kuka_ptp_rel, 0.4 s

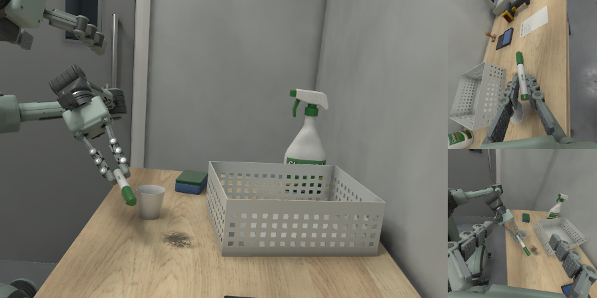R joints 87 59 -24 99 -53 90 -12, 443 -196 351, 26 87 -42, 96 -28 2, 116. L joints 94 35 -69 128 -114 71 15, 498 -63 116, 56 -57 -60, -82 -31 -48, 15. Torso joints 230. Camera 684 -923 393, 2 97 -24, 100 0 8

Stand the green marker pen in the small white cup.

L: PTP_REL {A1 8.84, A2 -1.30, A3 -0.99, A4 -2.77, A5 5.47, A6 4.62, A7 -24.58}
L: GRIP(0.0)
